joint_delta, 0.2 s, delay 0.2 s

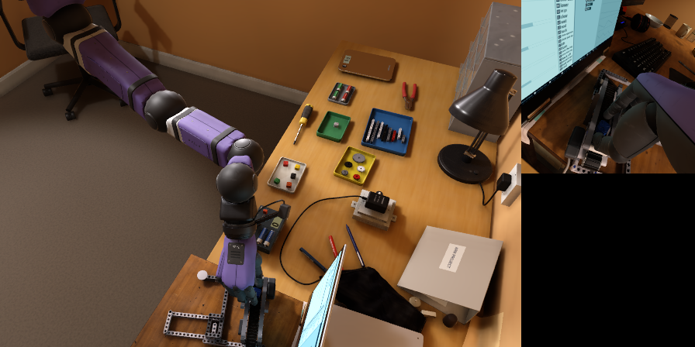R joints 16 70 34 59 -59 6, 695 -346 821, 25 4 -97, 19 -98 0, 9, tips 15 28 122, 15 67 123, 7 36 87, -9 31 78, -18 32 70. Torso joints 194. Base. Camera 841 -663 1584, -27 60 -75, 91 42 1

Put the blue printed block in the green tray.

R499499502502500498491t500506500i500496500r500500499l501500501
